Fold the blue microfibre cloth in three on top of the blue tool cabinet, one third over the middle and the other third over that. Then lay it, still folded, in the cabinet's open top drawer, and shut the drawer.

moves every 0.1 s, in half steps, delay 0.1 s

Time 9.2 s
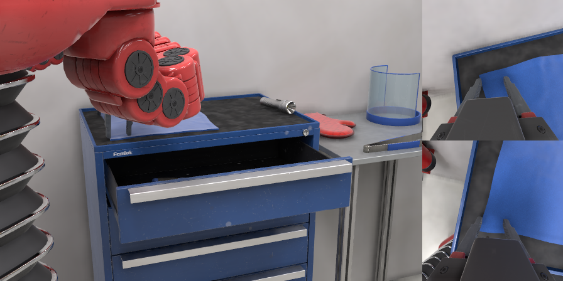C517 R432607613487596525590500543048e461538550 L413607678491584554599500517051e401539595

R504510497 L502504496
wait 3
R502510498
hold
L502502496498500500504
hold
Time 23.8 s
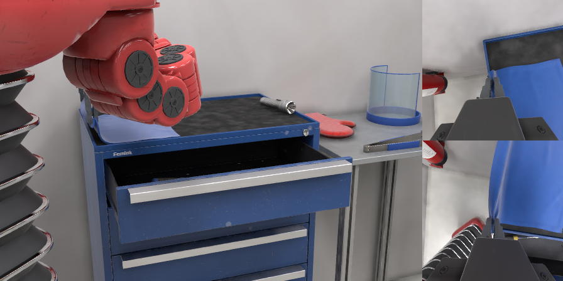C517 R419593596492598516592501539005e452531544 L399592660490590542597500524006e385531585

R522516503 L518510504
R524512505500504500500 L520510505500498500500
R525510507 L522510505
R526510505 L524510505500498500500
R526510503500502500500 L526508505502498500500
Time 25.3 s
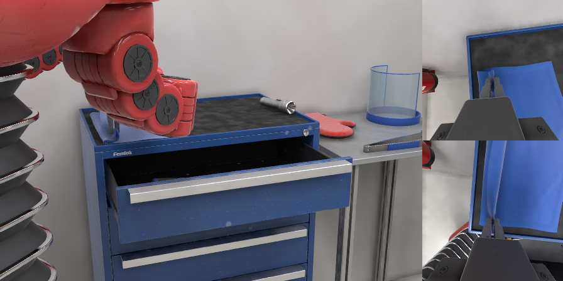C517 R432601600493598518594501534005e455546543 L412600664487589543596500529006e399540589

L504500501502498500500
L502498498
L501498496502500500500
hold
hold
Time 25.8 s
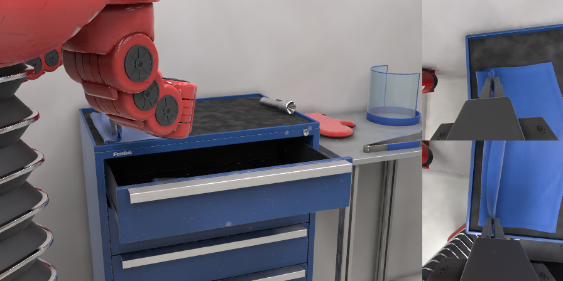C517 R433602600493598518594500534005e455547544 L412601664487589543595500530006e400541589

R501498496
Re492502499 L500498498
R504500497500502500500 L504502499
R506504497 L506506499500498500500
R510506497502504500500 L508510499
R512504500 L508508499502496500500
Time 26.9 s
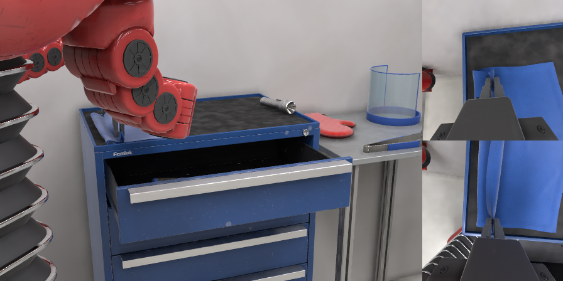C517 R435604601493598519595501532005e455549543 L414604665486589544595499532006e402542590

R510500499500500500520 L508498499500500500519
R510498499 L510496501
R512498500500500500525 L512496500500500500513
R516498502 L516496500
R520498503500500500513 L518498502500500500513
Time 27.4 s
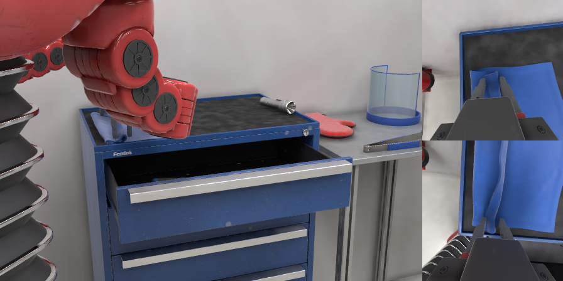C517 R437604602493598519595501532037e456549543 L415604666486589543595499532037e403541591

R522496505 L520498505
R522496505 L520498505
L518496500
R508496499 L508496499
hold
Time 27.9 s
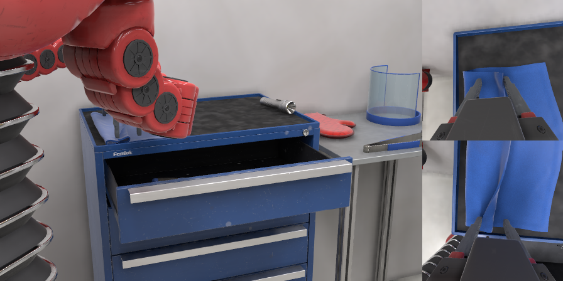C517 R441604603493598518595501532050e459549544 L419605667486589543595499532050e407540592

hold
hold
R502500496 L504496497
R502502496 L508496499502502502500
R504504499 L512496500
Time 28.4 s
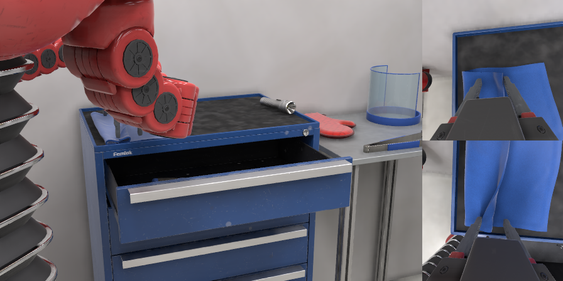C517 R442604603493598518595501532050e459549544 L420604667486589543595499532050e408540592

R506504501 L512496500504502501500
R508502501 L514494500504502501500
R512500500 L516494502504504501500
R516498500 L520494503
R524498503502498500500 L520494503504504502500
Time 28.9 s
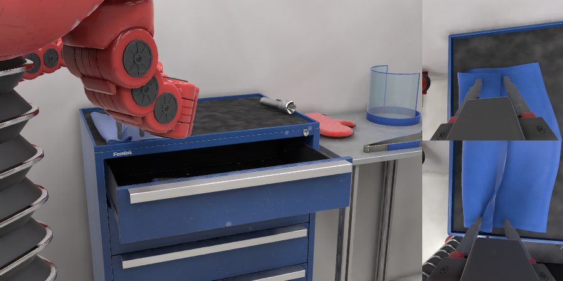C517 R444605604493598518595501532050e460550545 L424604668487588546596499529050e411539592

R530496506 L520492503504504502500
R531496506502498500500 L520490503506506501500
R529498508502498500500 L520488505506506501500
R527500507504498501500 L520488505506506501500
R525500507504498501500 L519488506506506501500
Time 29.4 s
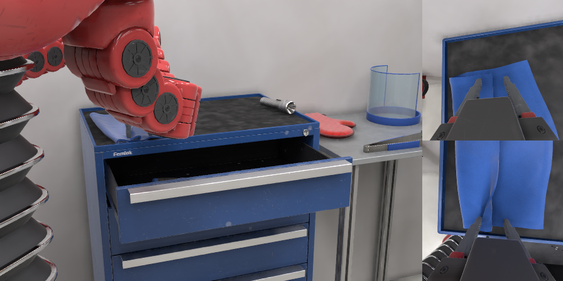C517 R450605606492598520594501534050e464550545 L428603670487586549597500526050e414539592

R525498507504496501500 L520488505506508501500
R521496507504496501500 L520488503506506501500
R520496505504496501500 L516486502506506501500
R516496502 L514488502
R514498500504498502500 L510488501504504502500
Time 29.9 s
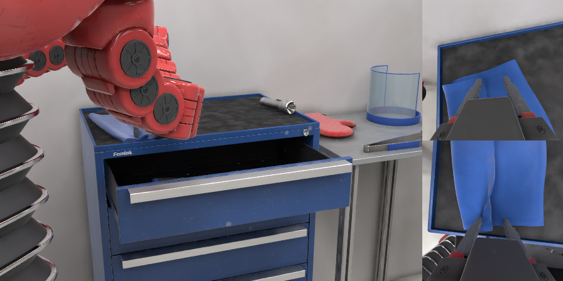C517 R454605607491597522593500536050e467550545 L432601671489584553598499521050e415538591

R508498499
L504496497
hold
L501498496
hold
hold
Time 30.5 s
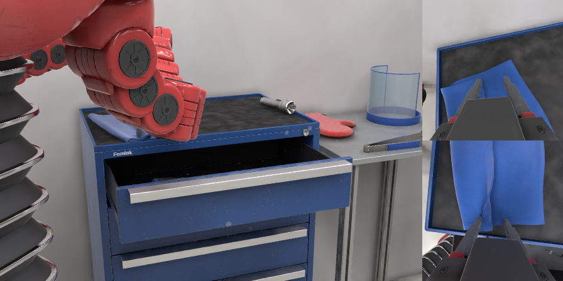C517 R455605608490597523593501537050e469551544 L433600672489584554598500520050e416537591

R499494496
R497490496500498500500
R497488496
R496486498500496500500
R496484498500494500500
R499482496500492500500
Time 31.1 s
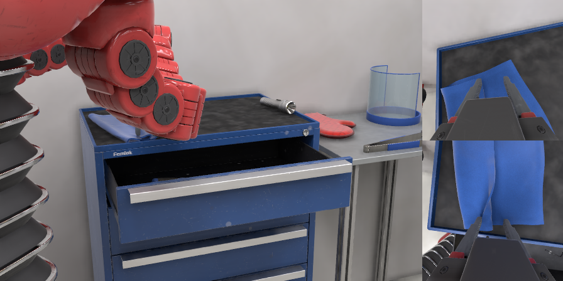C517 R455603608490597523593501538050e469550545 L433600672489584554598500520050e416537591

R499480496500492500500
R501478496500492500500
R498478498500492500500
R498480500
R498488498500496500500
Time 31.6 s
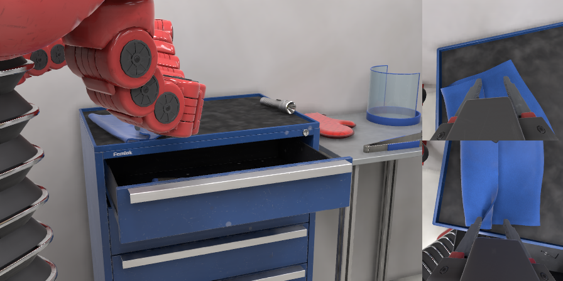C517 R454599608489597522590501543050e469547546 L433600672489584554598500520050e416537591

R498494498
hold
hold
hold
hold
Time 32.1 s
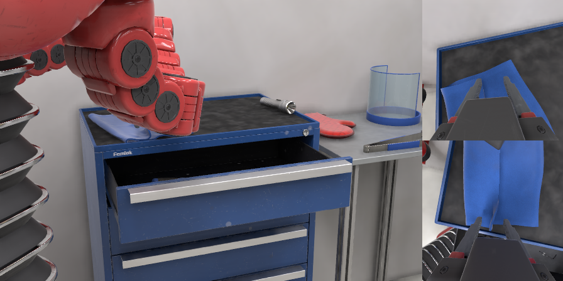C517 R454598608488597522589501545050e470546546 L433600672489584554598500520050e416537591

hold
R510496501502498500500 L502498498502500500500
R521496507504496501500 L508498499
R533498512506494503500 L514500502506500501500
R538498515506494503500e542490505 L518500504506500501500
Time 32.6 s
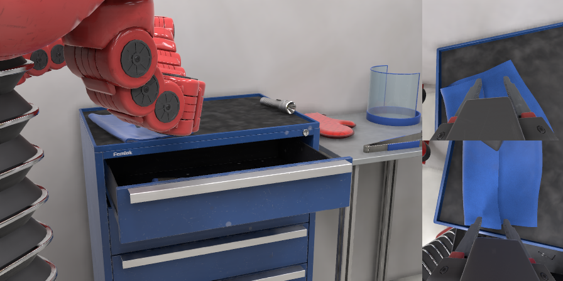C517 R456598609488597523589500546050e472547546 L434600672489583554598500520050e417538591

R544500520506494503500e554480505 L519500506508500501500
R546498520507492505500e560474504 L521496507508500501500
R548502522507492505500e562478504 L522498505510500501500
R546500522509492505503 L524496505510500501503
R546508522509492505500 L524502505510500501500
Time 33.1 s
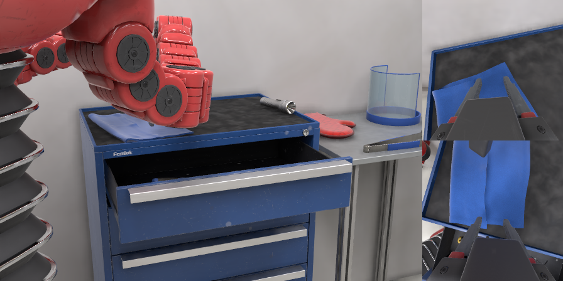C517 R464598613484595526586501551050e481543547 L438601674488580558598500520050e421538590

R543506524509492505497 L521500507508500503493
R537512523507492505500 L520506505508498503500
R535514523507492505492 L516508504508498503492
R528516520507492505500 L514512502
R526520517508492503500 L510512501506498501500
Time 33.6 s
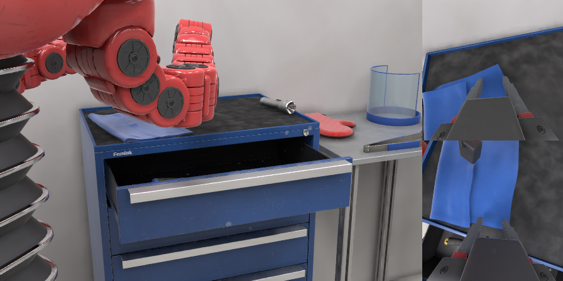C517 R473601619479593530583501556045e490544549 L443602676487577563598500521045e427543589

R521518513506494503500 L510510499506500501500
R517512510506496503500 L508508499506498501500
R512506503
R506502501502498500500 L502498498502500500503
hold
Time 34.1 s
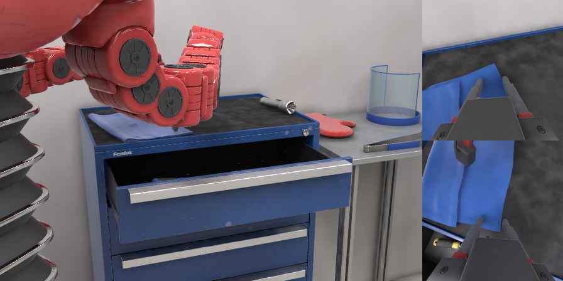C517 R478605622475591533581501559045e494546550 L445605677486574565598500522045e430547588

L499494496
L497496494500500500496
R499498496
L497498496
hold
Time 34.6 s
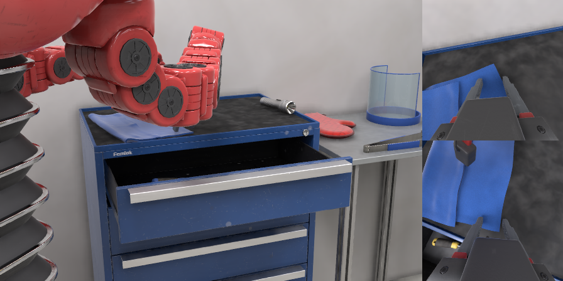C517 R478605622475591533580501560045e494546550 L445605677486574565598500522044e430547588

hold
hold
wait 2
R498496498 L495496493
R496498498
hold
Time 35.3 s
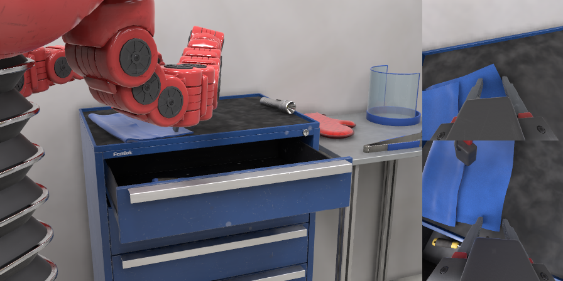C517 R478605622475591533580501560045e494546550 L445605677485574565598500522044e430547588

L497496496
hold
hold
hold
R497498496 L499498496
R495502495 L501500496
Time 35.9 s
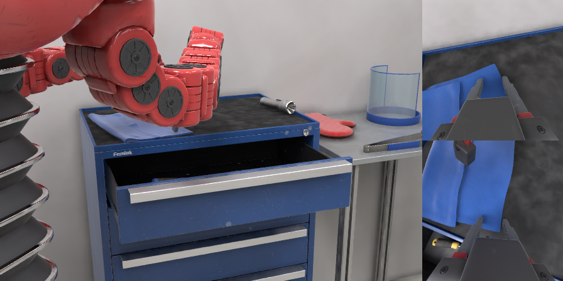C517 R478605622475591533580501560045e494546550 L445605677486574565598500522044e430547588

R493504493 L499502496
R493506493 L499504496
R495504493 L497506494
R497504494 L497506494
R499504496 L497504494
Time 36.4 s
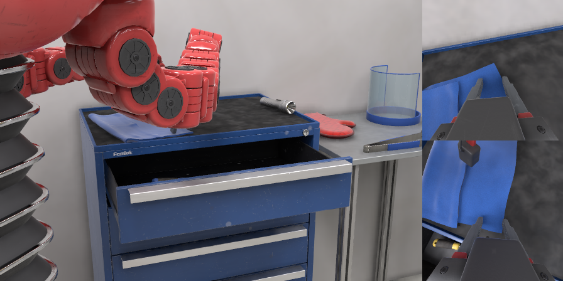C517 R477606622475591533580501560045e493548549 L445606677486574565598500522044e430547588

R499504496 L497504496
hold
L497504496
hold
hold
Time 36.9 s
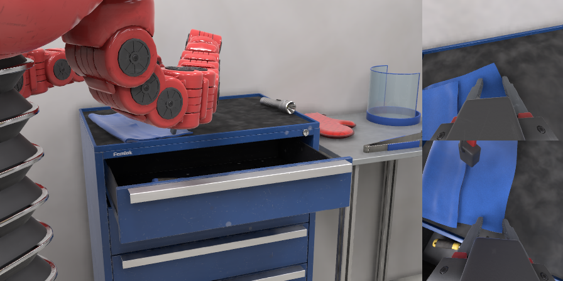C517 R477607621475591533580500560045e493548549 L445607677486574566598500521044e430548588

R500502498500500500493 L497504496500500500494
hold
hold
R500504498
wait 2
R500504498500500500497 L499504496498500500496
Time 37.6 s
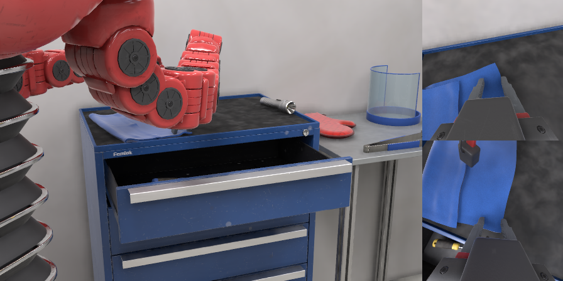C517 R477607621475591533580500560038e493548549 L445607677486574566598500521039e430549588

L497504496
R502504498
hold
hold
hold
R500504498498500498494 L497504496500500500495
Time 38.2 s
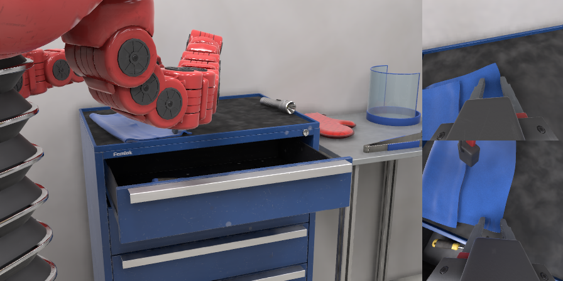C517 R477607621474591533580501560035e493548549 L445607677486574566598500521035e430549588

hold
hold
hold
hold
hold
R500504498500500500496 L497506496498500500495
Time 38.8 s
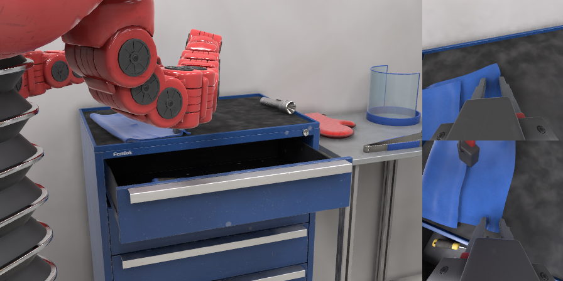C517 R477607621475591533580500560030e493548549 L445606677486574566598499521030e430549588

L497504494
R500506498
hold
hold
R500506498500502500495 L499506496500500500496
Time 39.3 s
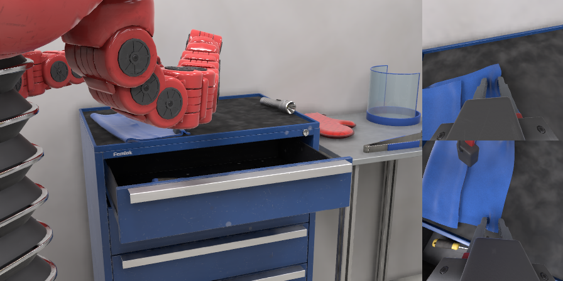C517 R477607621475591533580500560026e493548549 L445606676486574566598499521025e429549588

hold
R498506498
hold
hold
hold
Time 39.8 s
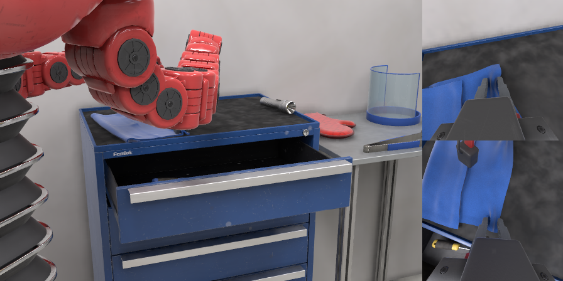C517 R477607621475591533580500559022e493549549 L445606676486573566598499521021e429550588

R498506498498500500495 L497504496498500500495
L498504498
hold
hold
R500506498
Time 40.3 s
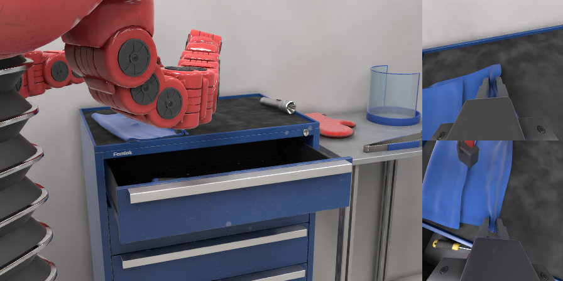C517 R477607621475591533580501560017e493548549 L445606676486574566598499521017e429549588

hold
R500506498500500498495 L496504498500500500495
R499506496
hold
hold
hold
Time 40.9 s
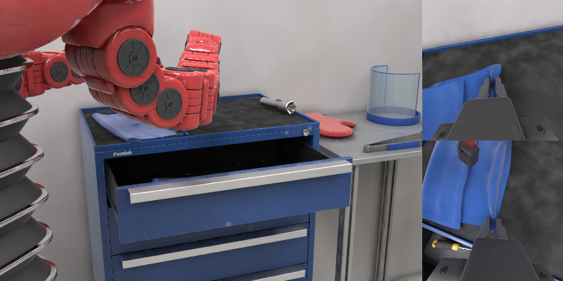C517 R476607621475591534580500560013e493549549 L445606676486574566598499521012e429550588

hold
R499506496498500500496 L496506498500500502497
L496506498500500502497
hold
hold
R501506496500500500496 L497506496498500500497
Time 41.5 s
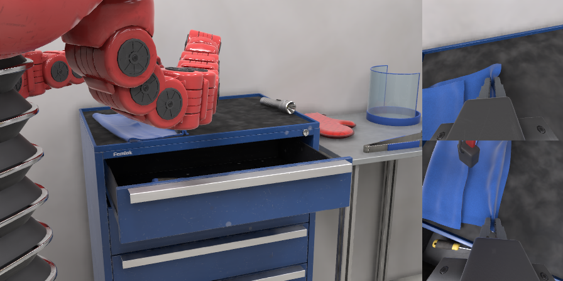C517 R476607621475591533580500559010e493549549 L445607676486574566598500521010e430549588

L497506496498500500497
hold
R500506498
hold
hold
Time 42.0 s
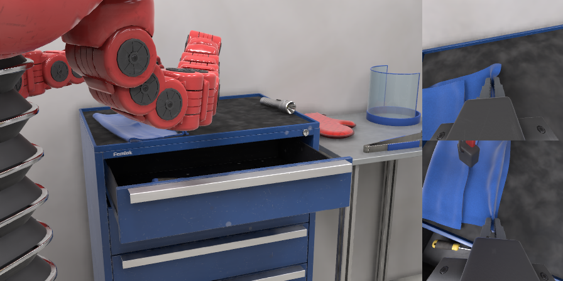C517 R476607621475591534580500559008e493549548 L444607676486574566598500521007e429549588

L498506498
hold
hold
hold
hold
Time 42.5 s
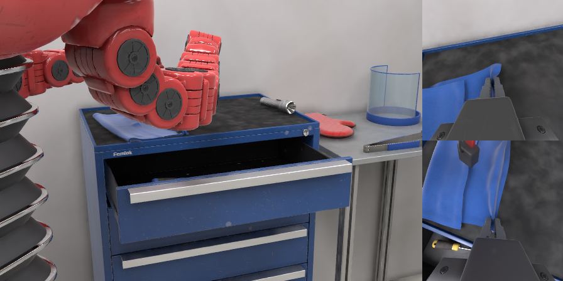C517 R476607621475591534580500559008e493549549 L444607676486574566598500521007e430549588

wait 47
R498500498498500500500 L497502496
R496494498 L497496496498498500500
R496488498 L497490496
R495484495498500498500 L495484495498496500500
R493480491 L493480493
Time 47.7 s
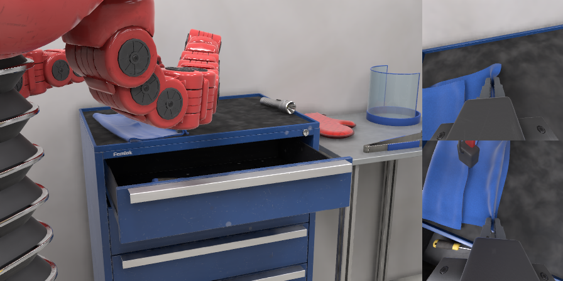C517 R476606622475591533581501559007e493548549 L444606676485574565598500522007e430548588

R493478491498502498500 L493476491500496498500
R491476491 L491476491498496500500
R491478493498502500500 L487478488498494500500
R489478491496502499500 L485478488496492499500
R485476488496502498500 L481476488496492499500
